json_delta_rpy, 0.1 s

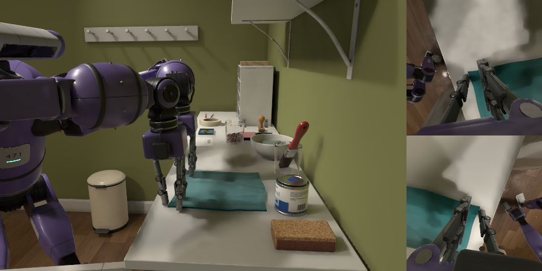R 503 261 24, 6 5 -100, -71 -70 -8, 26. L 363 407 23, 6 6 -100, 70 71 8, 26. Camera 1061 -112 348, -74 62 -25, 65 76 -1

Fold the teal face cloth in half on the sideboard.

{"right": {"position": {"x": 0.1, "y": 0.1, "z": -2.0}, "grip": 0.13}, "left": {"position": {"x": 1.2, "y": 0.9, "z": -1.5}, "grip": 0.13}}
